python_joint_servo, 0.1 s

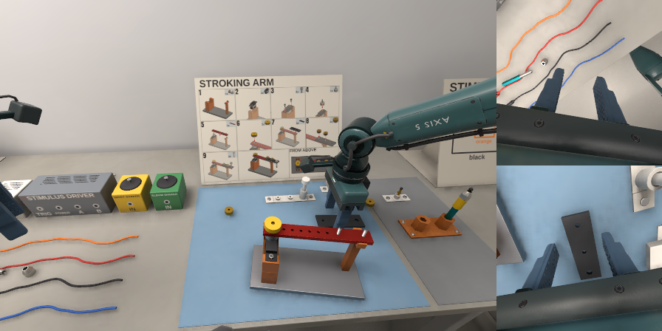R joints -56 143 33 104 -66 54 -40, 453 -248 883, -1 0 -100, 100 -9 -1, 58. L joints 106 72 -85 120 105 -104 -3, 362 307 1043, 1 -1 -100, -80 -60 0, 40. Torso joints 360. Base. Head -6 37. Camera 116 -9 1302, 79 -8 -60, -10 -100 0
right.servo_j([-0.971, 2.491, 0.577, 1.810, -1.153, 0.938, -0.701])
right.gripper.move(0.058)
left.servo_j([1.844, 1.256, -1.475, 2.093, 1.825, -1.821, -0.052])
left.gripper.move(0.040)
torso.move(0.360)
base.move(0.000, 0.000, 0.000)
head.move(-0.100, 0.650)

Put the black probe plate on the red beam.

right.servo_j([-0.990, 2.496, 0.574, 1.801, -1.161, 0.923, -0.700])
left.servo_j([1.844, 1.253, -1.476, 2.092, 1.825, -1.821, -0.053])
head.move(-0.101, 0.650)
